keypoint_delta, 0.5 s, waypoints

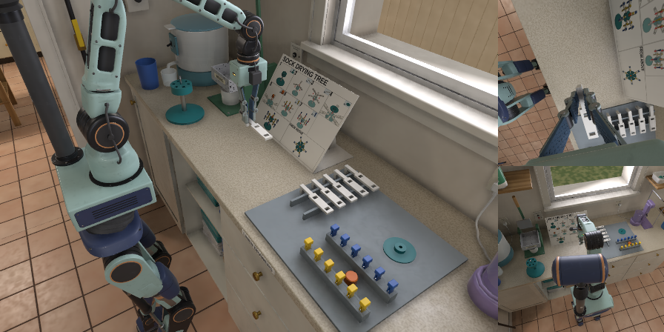R -4 576 966, 0 100 0, 87 0 50, 13. Base. Camera 793, 0 63 78, 100 0 0

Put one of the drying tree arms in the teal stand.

R383466650510499507488499494
